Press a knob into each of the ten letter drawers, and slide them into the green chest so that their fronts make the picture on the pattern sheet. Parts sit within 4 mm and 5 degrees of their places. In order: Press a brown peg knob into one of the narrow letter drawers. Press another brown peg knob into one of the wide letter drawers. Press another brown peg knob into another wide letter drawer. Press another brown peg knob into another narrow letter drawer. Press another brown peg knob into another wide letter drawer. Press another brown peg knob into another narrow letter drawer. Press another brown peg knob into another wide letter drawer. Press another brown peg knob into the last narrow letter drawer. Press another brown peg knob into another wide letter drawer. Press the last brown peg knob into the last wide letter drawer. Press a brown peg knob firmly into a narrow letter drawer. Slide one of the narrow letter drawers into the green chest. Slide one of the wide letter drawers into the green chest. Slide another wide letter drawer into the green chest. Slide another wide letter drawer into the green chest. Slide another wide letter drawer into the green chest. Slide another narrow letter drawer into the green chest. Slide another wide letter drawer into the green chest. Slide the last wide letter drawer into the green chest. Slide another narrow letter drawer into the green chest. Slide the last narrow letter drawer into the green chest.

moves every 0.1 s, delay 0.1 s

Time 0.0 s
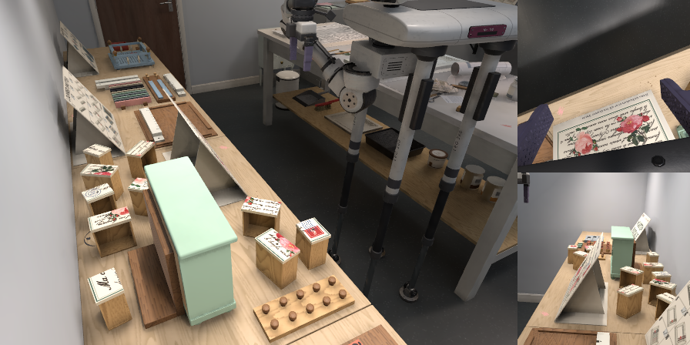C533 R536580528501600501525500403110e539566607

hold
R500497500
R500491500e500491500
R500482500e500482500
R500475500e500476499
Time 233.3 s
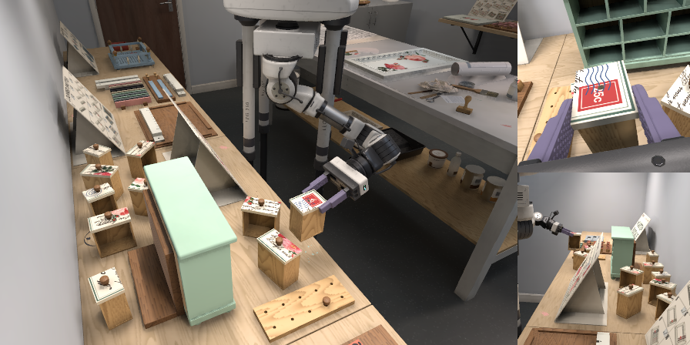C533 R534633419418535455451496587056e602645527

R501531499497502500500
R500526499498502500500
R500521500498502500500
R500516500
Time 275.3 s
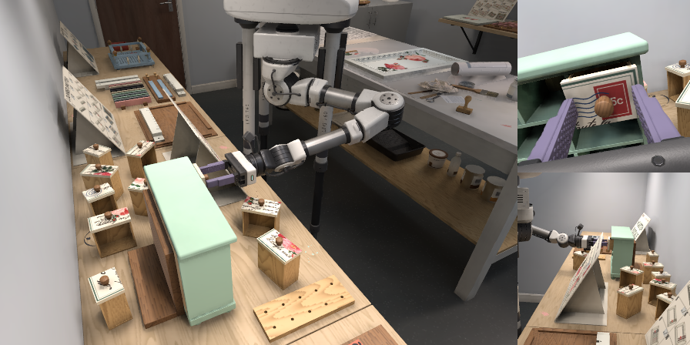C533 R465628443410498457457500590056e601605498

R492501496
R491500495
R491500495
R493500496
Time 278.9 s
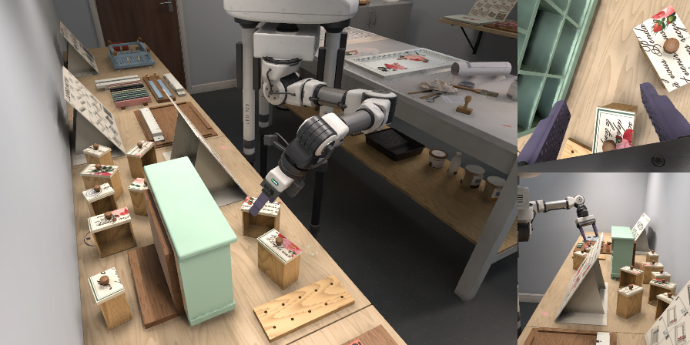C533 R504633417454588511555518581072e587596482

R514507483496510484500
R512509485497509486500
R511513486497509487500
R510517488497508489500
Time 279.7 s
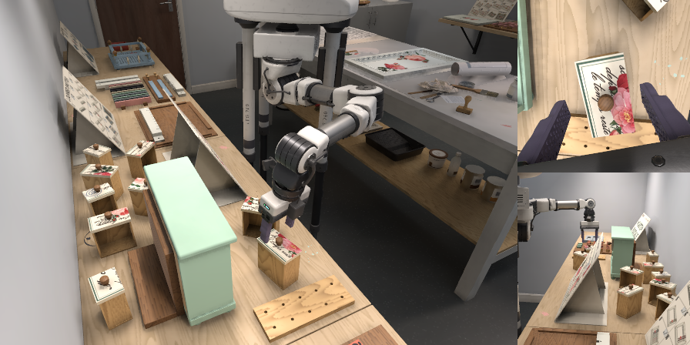C533 R513644406487599511576503565072e575590472

R500506497500501498500
R500503498500501499500
hold
R501500500
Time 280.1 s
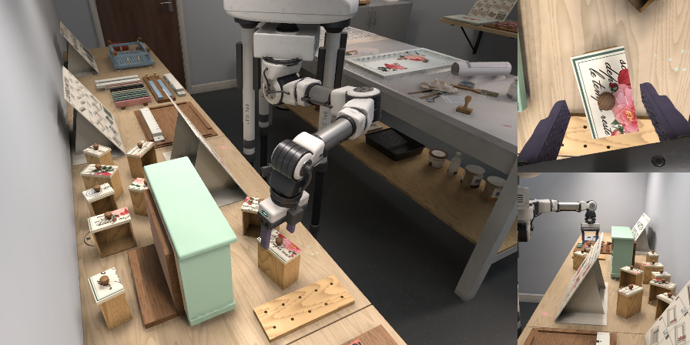C533 R513646405490599511577501564072e573590471

hold
hold
R500501500
R499504500
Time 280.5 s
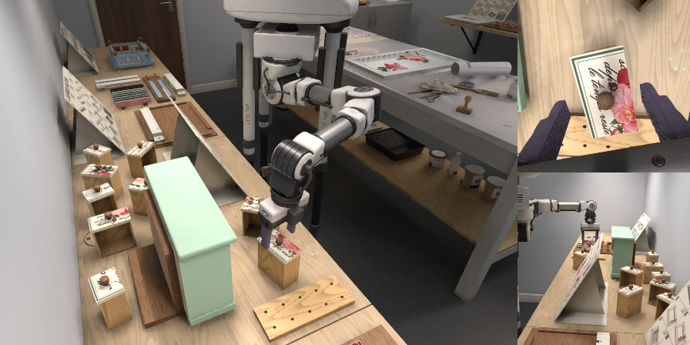C533 R513646405491599510577501563072e573590471

R500507500
R501509500500500500503
R501510500
R501512501
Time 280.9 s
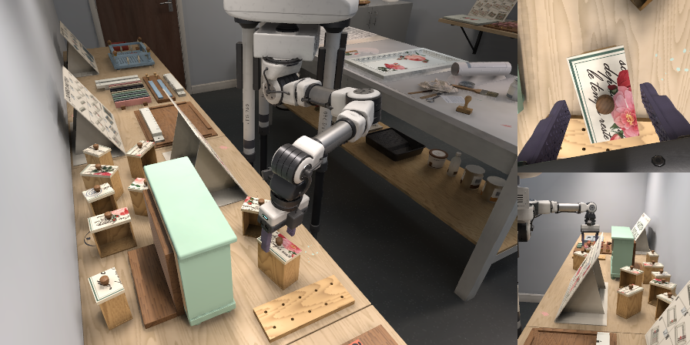C533 R513649405491599510577500563072e573591471

R501512501500500500495
R501511500
R501509500
R500507500500501500504
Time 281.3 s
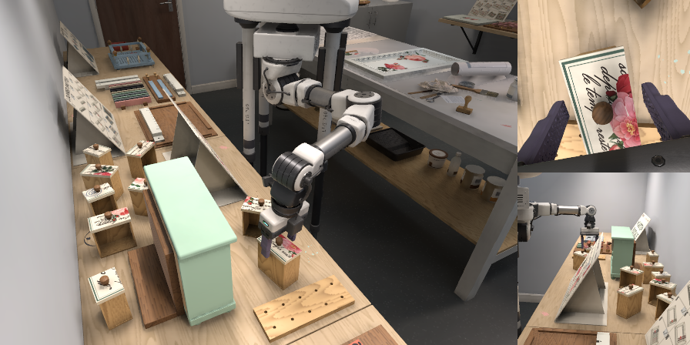C533 R514654405491599511577500563073e574594471

R500505500
R499504500
hold
hold
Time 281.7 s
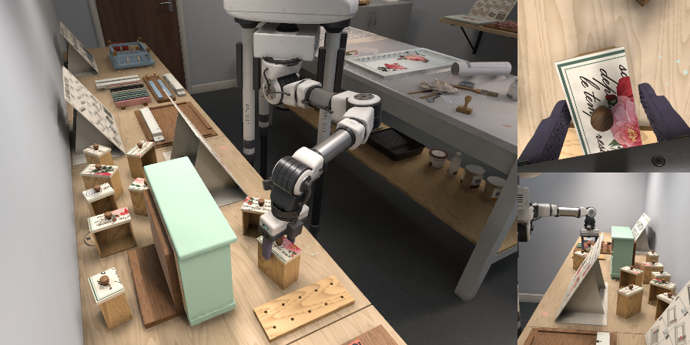C533 R514656405491599511578500563069e574595471

R500500500500500500460
R500500500500500500460
R500500500500500500460
R500500500500500500490
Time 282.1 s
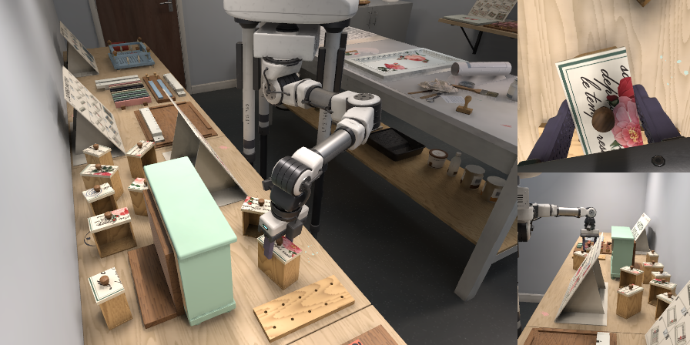C533 R514656405491599511578500563056e574595471

R500500500500500500490
R500500500500500500490
hold
R500498499
R500497499
R500495499
R501494500
R501492500
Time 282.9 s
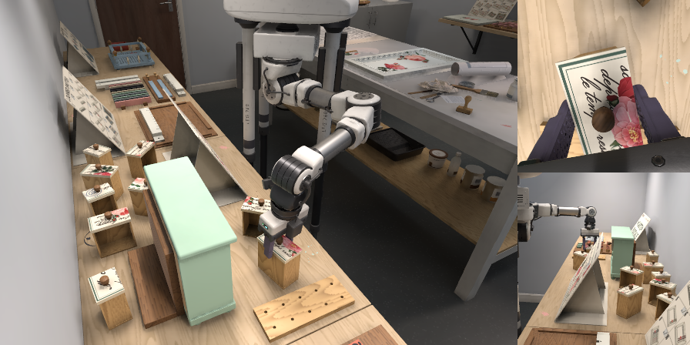C533 R514655405491599511578500563056e573594471

R500492501
R500494500
hold
hold
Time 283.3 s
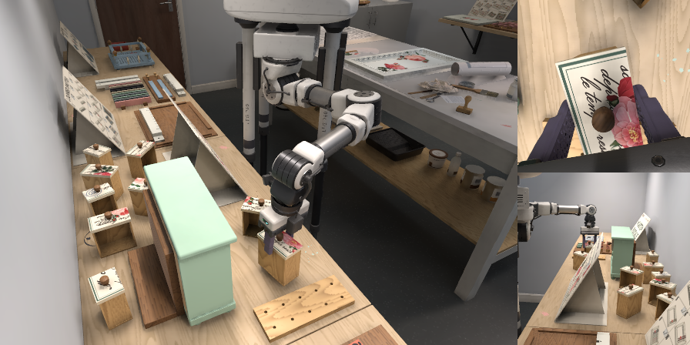C533 R514652405491599511578501563056e573593471

hold
R500499501500499500500
R500499501500498500500
R500498501500496500500
R500498500500494500500
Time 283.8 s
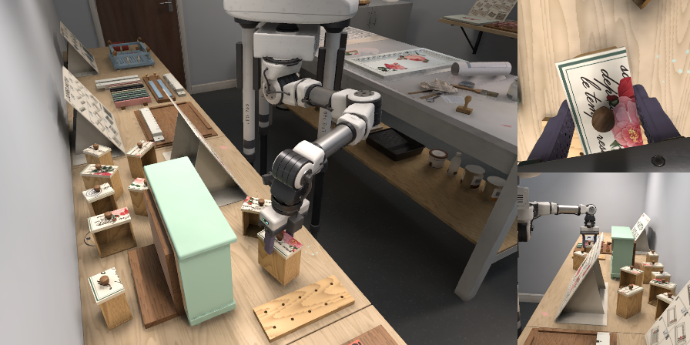C533 R514652405491599510577500564056e574593471

R500497500500492500500
R500496500500490500500
R500494500500488500500
R500494500500486500500
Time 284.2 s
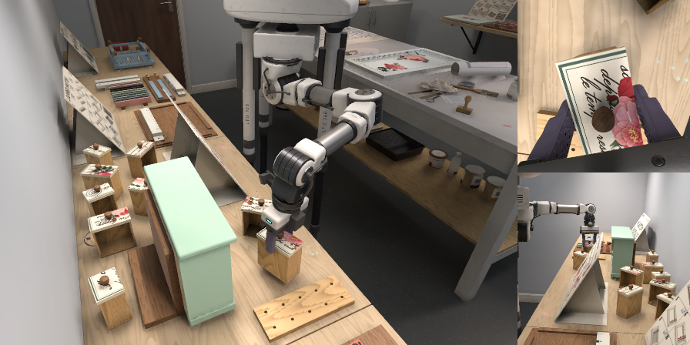C533 R514651405490599509570500572056e574592472

R501493500500484500500
R501492501500482500500
R501492501500482500500
R501492501500482500500e504490505
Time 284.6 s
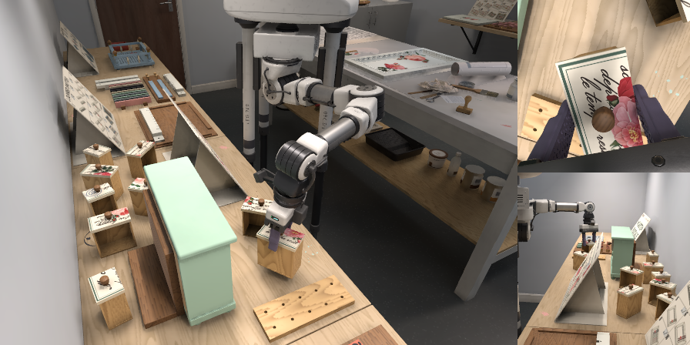C533 R514648405488599507549500587056e576590473

R501493501500481501500
R501493501501481501500
R501496501502482501500
R501497501503482501500
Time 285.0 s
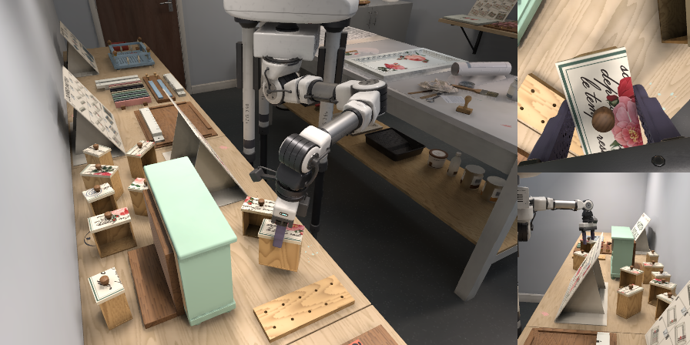C533 R515645405486599504524500597056e577587475

R501498501504482501500
R501498500504482501500
R501499500505482502500
R501499500505482502500
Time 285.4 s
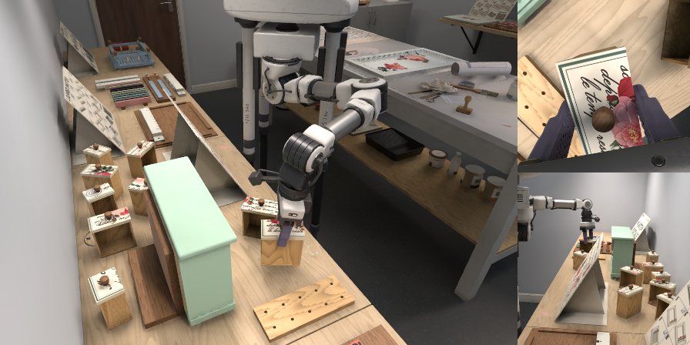C533 R515644405483598505498494600056e578586475

R501499501505482502500
R500499501504482502500
R501499500504482502500
R501499500504483502500
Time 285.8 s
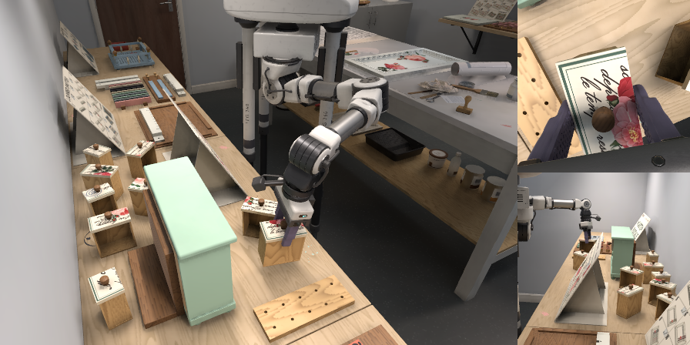C533 R515644406478597507473487595056e578586476

R501499500505483502500
R500499500505482502500
R501499500505482502500
R501499500504482501500
